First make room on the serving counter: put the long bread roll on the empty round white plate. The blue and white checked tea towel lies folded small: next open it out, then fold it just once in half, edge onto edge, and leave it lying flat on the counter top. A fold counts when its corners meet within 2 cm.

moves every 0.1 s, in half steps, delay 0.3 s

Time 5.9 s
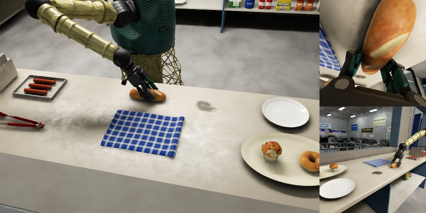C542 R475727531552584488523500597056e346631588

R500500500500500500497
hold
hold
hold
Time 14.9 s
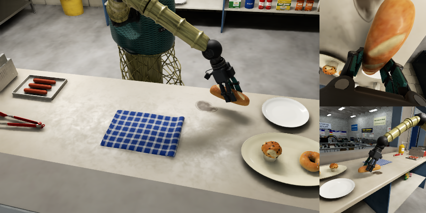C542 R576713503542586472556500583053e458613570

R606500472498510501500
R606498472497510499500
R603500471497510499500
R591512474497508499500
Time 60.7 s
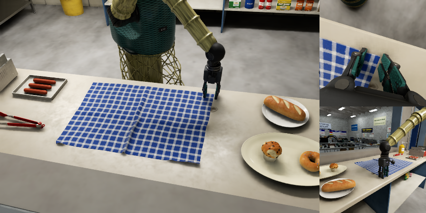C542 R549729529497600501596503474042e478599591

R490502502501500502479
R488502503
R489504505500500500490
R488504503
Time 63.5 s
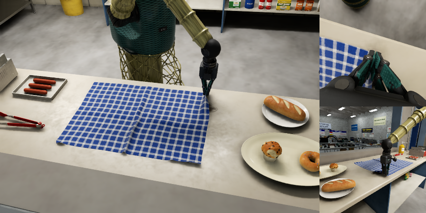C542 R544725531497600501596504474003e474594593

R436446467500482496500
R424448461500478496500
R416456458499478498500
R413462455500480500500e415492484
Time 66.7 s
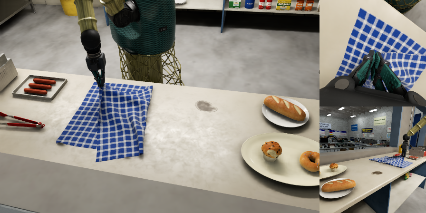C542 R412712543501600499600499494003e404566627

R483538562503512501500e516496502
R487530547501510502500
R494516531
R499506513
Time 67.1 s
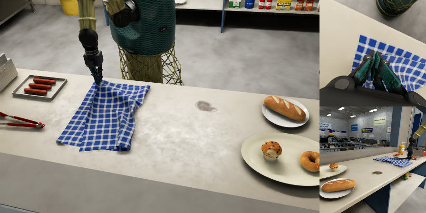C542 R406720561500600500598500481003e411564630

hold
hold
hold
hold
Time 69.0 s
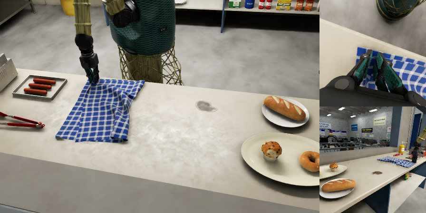C542 R396728572500600500598499480020e407565629

R474498505e502500499
R470508506e501504487
R476516506e504508479
R486518504
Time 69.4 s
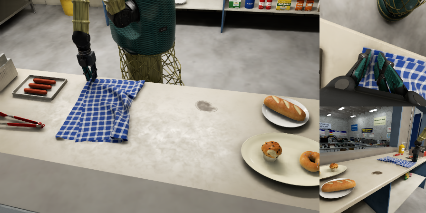C542 R391726573501600500598499480020e409564630

R491516504
hold
R498500501
R500482500501500502500
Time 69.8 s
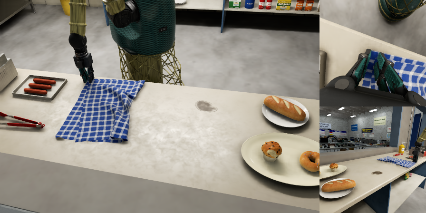C542 R388729573501600500598499480020e408565626

R501460497501500502506e534484529
R503452488e546486521
R503454471500498500516e553492506
R502452445e570498490
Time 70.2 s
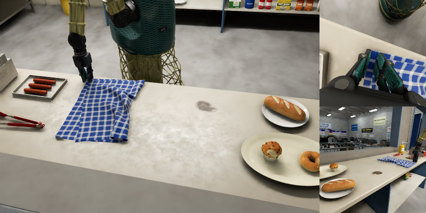C542 R387725573500600500598500480020e411564630

R504450424500496500500e585508470
R509462409500494500500e583520445
R509482398500494500500e550528433
R506496393500496500500
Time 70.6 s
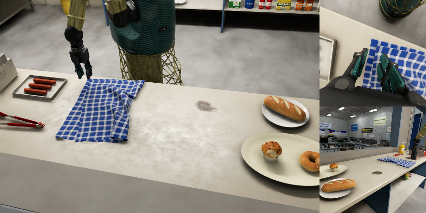C542 R388714562500600500598500482036e426563628

R504500392499496498500
R506500393497496499500
R509500394498496501500
R506500393498494501500
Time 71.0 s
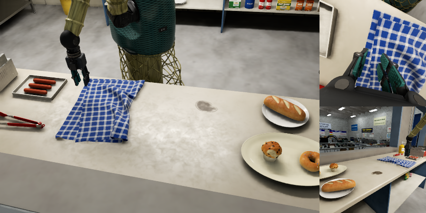C542 R389712539500600501599500486036e433570613

R506500393498494501500e497542438
R504500394497496499500e499544437
R507500395497496499500e494546440
R506500393498494501500
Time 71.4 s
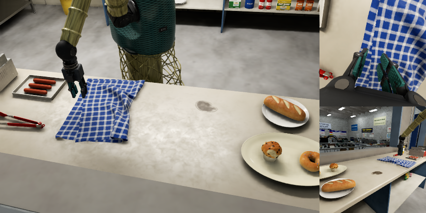C542 R391712515500600501599500490036e433579599

R504500394498494501500e477550442
R506502393497494499500e471552443
R503506396497494499500
R504518403498496501500
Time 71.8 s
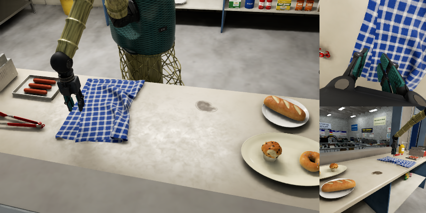C542 R392712491500600501600500494036e431590585

R506530413498498501500
R505532435
R500526459
R501512482
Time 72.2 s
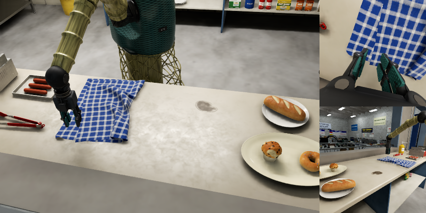C542 R394716470500600501600500497036e428604572

hold
hold
R499498503
R501502502500498500507
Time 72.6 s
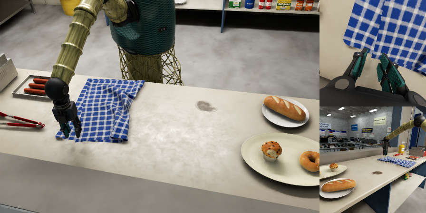C542 R394720464500600500600500497036e427610568

R509512507500496500500
R518524512501496502500
R517528508499496503500
R509530505
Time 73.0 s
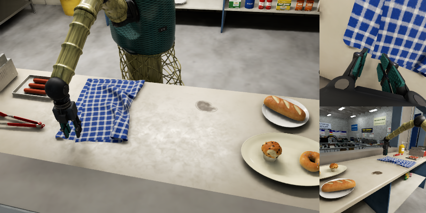C542 R395722465500600500600500499043e427610568

R501530502
R500528500
R503516501
hold
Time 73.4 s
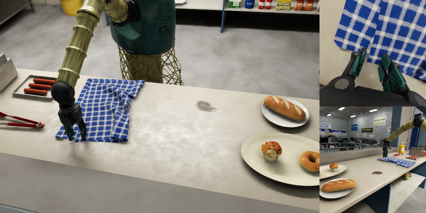C542 R396728466499600500600501500043e428612566

hold
R498504501
R500504500500500500489
R504502500
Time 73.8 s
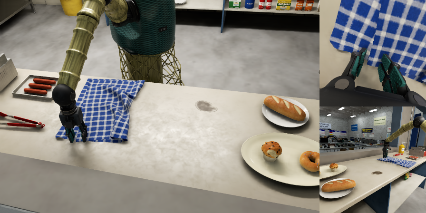C542 R397729466499600500600501501043e428612566

R509500501501500502481
R512500502
R513502501500500500490
R513502501
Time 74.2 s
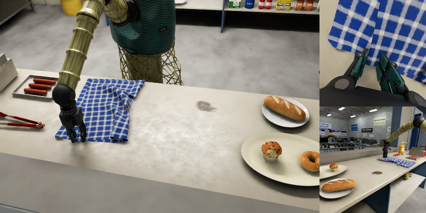C542 R398729466500600500600500501022e428612566

R512502502500500500494
R513502501501500502494
R513502501
hold
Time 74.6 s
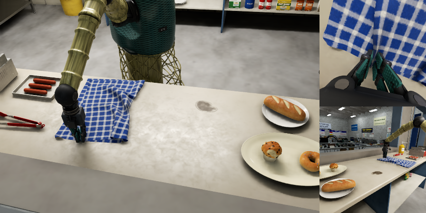C542 R400729466500600500600500501003e429612566

R504498500
R503482501
R503468501
R501472502
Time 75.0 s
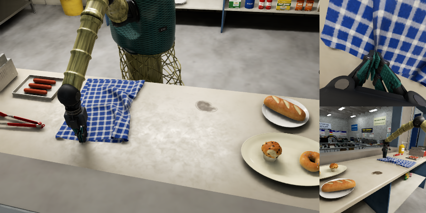C542 R402729466499600500600501500003e431612566

R501488502
R500498500
hold
hold
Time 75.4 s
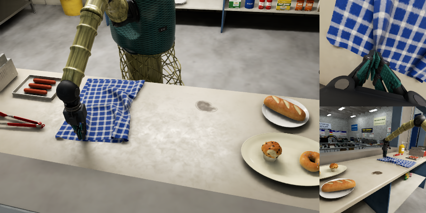C542 R402725466499600500600501501003e431610568

R497478508500502500500
R490456513
R483432521499504498500e499462529
R474418526499506498500e495456535
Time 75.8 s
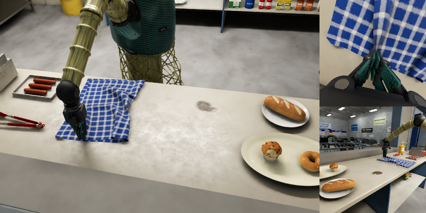C542 R401723466499600500600501500003e431609568

R458422529500508500500
R441444530500512500500
R431492523502512499500
R435538511502512499500
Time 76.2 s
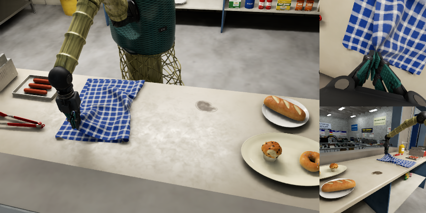C542 R395707471500600499600500496003e429600575

R452566495501508502500
R470572487501504502500
R483558490500504500500
R489540494
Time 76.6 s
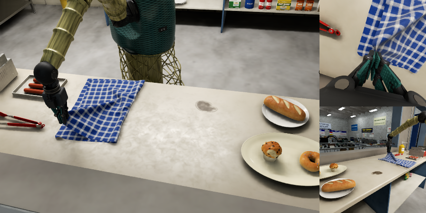C542 R381715473500600500599500487003e422602574

R493518499
R500504500
R503498501
hold
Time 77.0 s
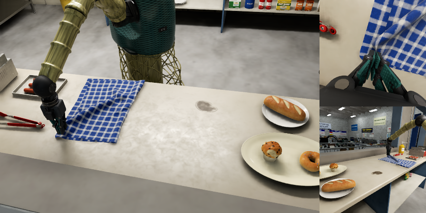C542 R378723472501600500599499486003e419608570

hold
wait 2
R496514500
R489530500499500503500
R489534500
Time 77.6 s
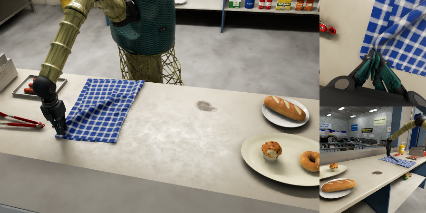C542 R379723472500600500599500486003e419608570

R496526502500500500509
R494512502
R491500504500500500521
R488500503
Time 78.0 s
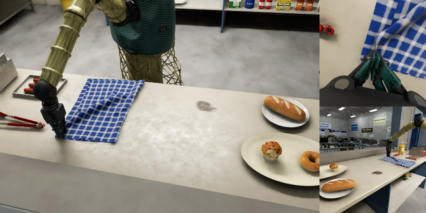C542 R377729471499600500599501486003e418611567

R487500501500500500514
R486500504
R486500504500500500514
R486502504
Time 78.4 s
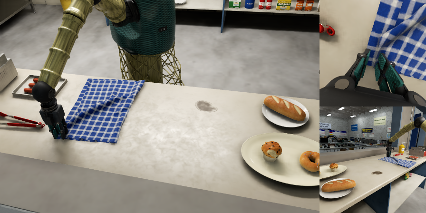C542 R374729472500600500599500486036e416611567

R488502503
R493500503
R496498502
R498486501
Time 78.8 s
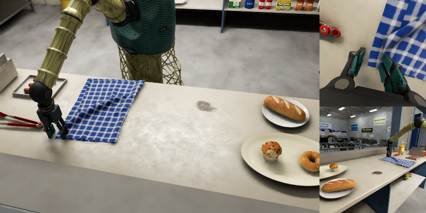C542 R372729472500600500599500486050e414611568

R502472504501500502494e514488507
R505460517e518474516
R510456533500500500489
R514450557
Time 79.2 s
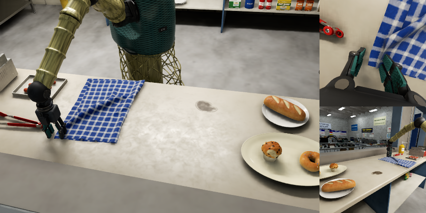C542 R371728472500600500599500486050e415610568

R516448578
R522462593500498500500
R525482603
R524494607502498499500
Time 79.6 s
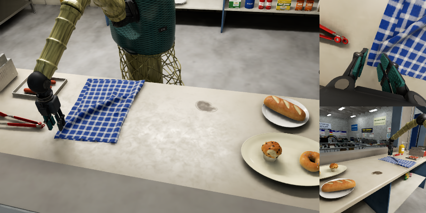C542 R372718481500600500599500486037e418598578

R524498607502496499500
R524500607e522450562
R525500609
R525498609503498501500
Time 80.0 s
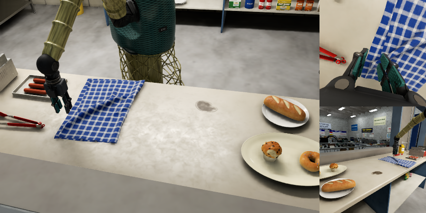C542 R378714504500600499599500488037e421583593

R524498607
R524500607502498499500
R524500607502496499500
R524500607
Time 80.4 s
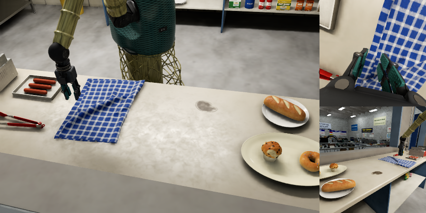C542 R383714530500600499599500489037e425573607

R524502607
R524510601502498499500
R522520591
R515522570
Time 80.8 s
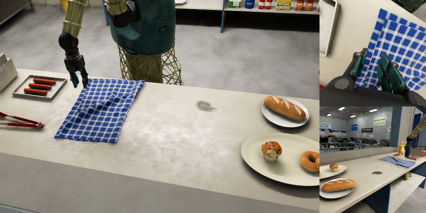C542 R389715554500600499600500491037e426565622

R511518545
R507510521
R502504506
hold
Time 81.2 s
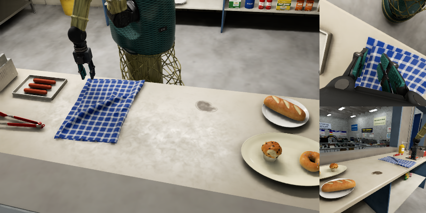C542 R392719569500600500600500492037e426563630

hold
R517506510501490502507
R535514522501478502520
R550520531501472502500
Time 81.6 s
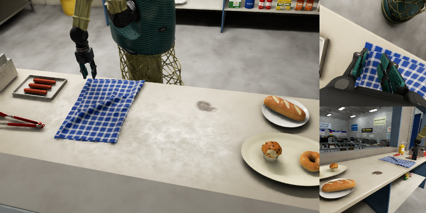C542 R392720570500600500600500492037e426563629

R555524531501470502506
R543526523503476501500
R526526515503486501500
R511526506500492500500
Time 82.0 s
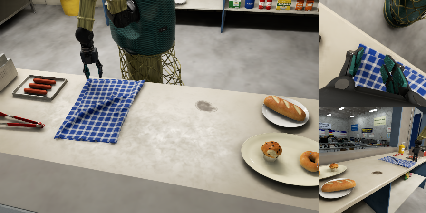C542 R401723575499600501600501509059e428562631

R503524503
R501514502
hold
hold
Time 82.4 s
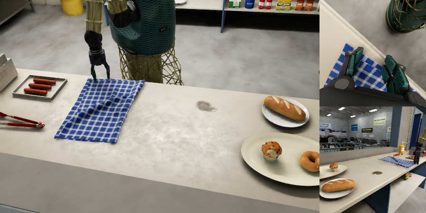C542 R406729578498600501598502519060e427564626

R500504500500502500497
R498504501502502499510
R496506500503500501507
R495508498501500502514
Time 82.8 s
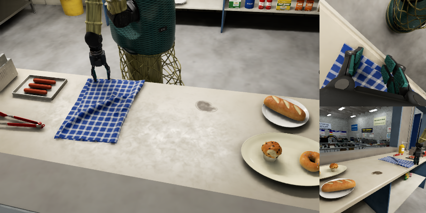C542 R406730578498600501598502519061e426564627

R495506498
R491508499500500500513
R490506498
R490506498503500501507
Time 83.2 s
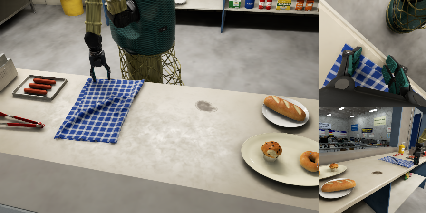C542 R405730578498600501598502519074e426564625

R491506499
R493506499
R496506500498500501497
hold
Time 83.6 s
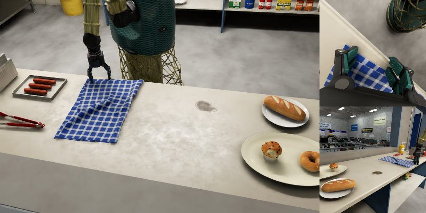C542 R403731577499600502598501519088e424565624

R498506501501502502500
hold
hold
hold
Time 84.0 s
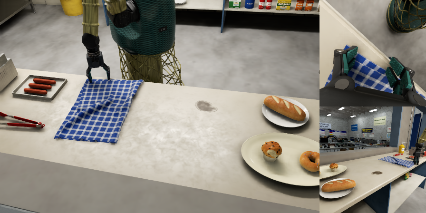C542 R402731577499600500598501519086e422565625

R498508501501500502506
R496508500
R496508500
R498502501e518502490
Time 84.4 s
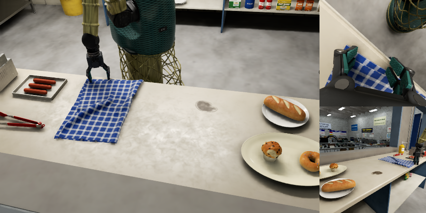C542 R402731577499600500598501519086e422565625

R500490500501500502497e525498502
R500478500503500501490e521492519
R493468499501502502490e512488528
R487466495498502501466e504488529
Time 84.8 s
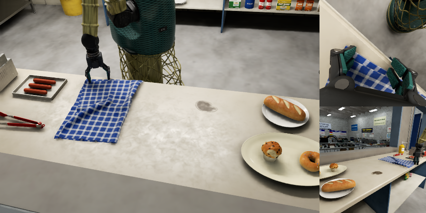C542 R401731577499600501598501519090e424565624

R485466491499502498500
R483468490499504498471
R479474487499508498500
R477480486499514498500
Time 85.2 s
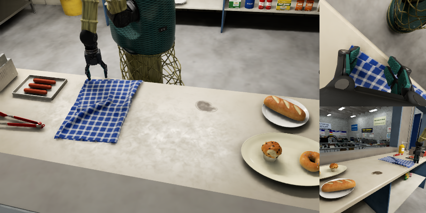C542 R400725576499600500598501518057e425562631

R467492479500522500500
R457502477500528500500
R462506477500520500500
R469506483
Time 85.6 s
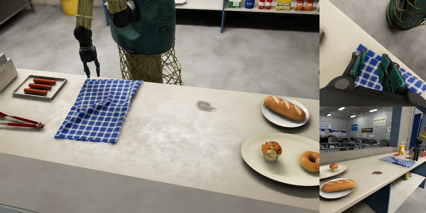C542 R395719573501600500600499509040e424562632

R483504492
hold
hold
hold
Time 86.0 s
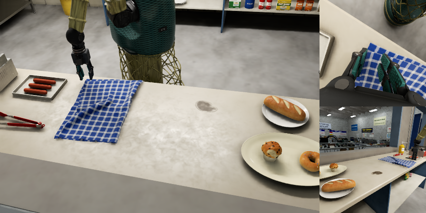C542 R387721569501600500600499498040e420564627

R498500496500514500503
R497500493500528500508
R494502487501540502500
R492504486499550503505
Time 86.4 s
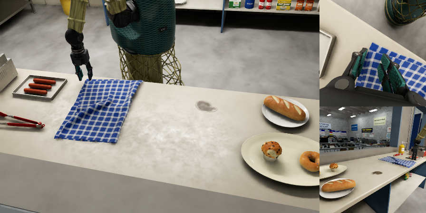C542 R386721568500600500600500494041e421564626

R491504484498556501500
R490502482500556500506
R490504482500556500500
R493504483501556502505e551524461
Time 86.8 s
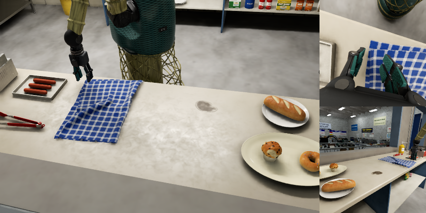C542 R385722565500600500591500459054e429566620

R491504484501556502500e553526462
R491504484498556501505e547526462
R491504484498554501500e542526462
R491502484500554500505
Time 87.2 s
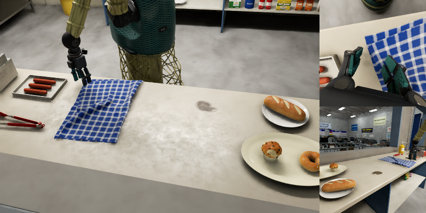C542 R383723561499600501565501424065e440571612

R491504484500556500500
R491504484501556502506
R491504484501556502500
R494504485498554501503
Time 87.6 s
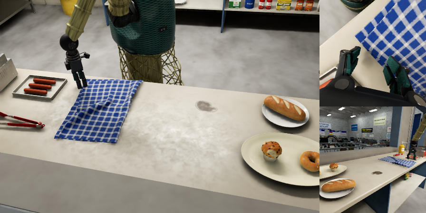C542 R381723558499600501533501406076e449578603

R493506490498546501500
R495508493500536500500
R498516494500520500500
R498524494e496516480
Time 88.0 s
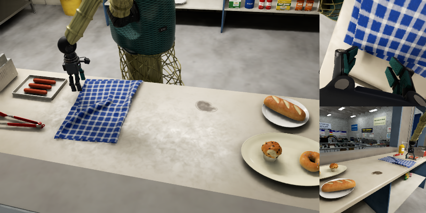C542 R379725555499600501487501401085e457585596

R497528499
R500526500
R502516499
hold
